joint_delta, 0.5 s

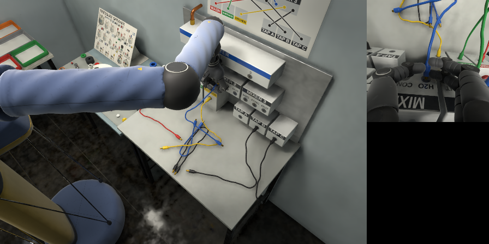R joints 86 41 -101 79 -69 -4 29, 909 -338 1020, 12 2 -99, -16 99 0, 5, tips 0 -16 159, 15 10 160, -15 13 160. Torso joints 921. Base. Camera 254 -969 1961, 35 49 -80, 76 -64 -6

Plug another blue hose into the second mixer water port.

R500497500494500502496495t500513493i500490495m500490495 B500500500
